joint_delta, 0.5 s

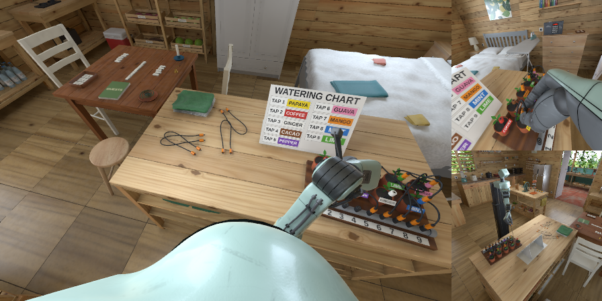R joints 32 16 146 -12 -109 60, 503 -267 1091, 66 4 -75, 6 -100 0, 0, tips 16 44 147, 22 69 149, 8 54 75, -14 52 67. Torso joints 602. Base. Camera 103 18 1575, 59 15 -79, 25 -97 0

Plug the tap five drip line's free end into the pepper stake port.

R501514500497499508500t505522491i504477490m500500500r500500500 B500500500
